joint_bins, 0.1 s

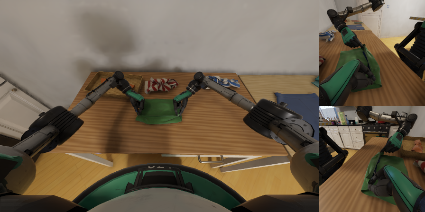R joints 55 27 -66 54 109 -91 -59, 413 -117 857, -61 0 -79, 1 100 0, 0, tips 16 45 124, 17 58 125, 7 45 62, -10 43 56, -22 42 51. L joints 48 22 -47 53 93 -100 -58, 415 123 861, -61 1 -79, 1 100 0, 0, tips 6 -47 123, 17 -52 125, 6 -47 64, -10 -44 56, -22 -42 51. Torso joints 334. Base. Head 0 52. Camera 93 0 1381, 58 0 -81, 0 -100 0

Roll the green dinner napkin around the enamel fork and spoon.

130 122 128 116 128 124 124 0 128 128 128 128 128 128 128 128 128 128 128 128 128 128 128 132 123 127 116 128 126 124 0 128 128 128 128 128 128 128 128 128 128 128 128 128 128 128 128 128 128 128 128 128
